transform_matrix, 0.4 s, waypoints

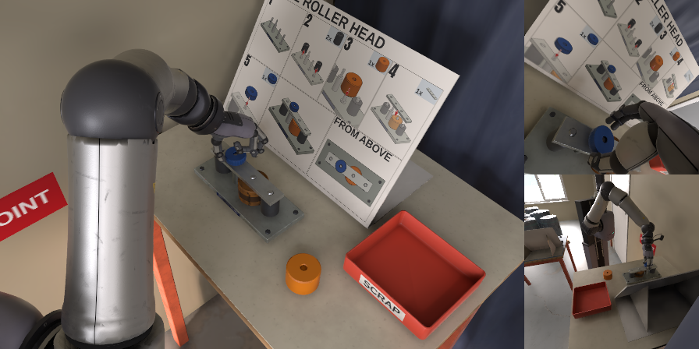R 541 -133 87, 1 0 -100, 57 -82 0, 46, tips 13 10 104, 20 69 106, 5 68 105, -8 34 55. Base. Camera -60 -356 747, 64 19 -75, 28 -96 0
matrix: 0.819 0.573 0.009 0.541 0.573 -0.819 0.000 -0.133 0.007 0.005 -1.000 0.087; gripper: 0.046; thumb: 0.013 0.010 0.104; index: 0.020 0.069 0.106; middle: 0.005 0.068 0.105; ring: -0.008 0.034 0.055
base: 0.000 0.000 0.000

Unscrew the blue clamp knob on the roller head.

matrix: 0.911 -0.411 0.006 0.539 -0.411 -0.911 -0.001 -0.130 0.006 -0.001 -1.000 0.085; index: 0.020 0.069 0.105
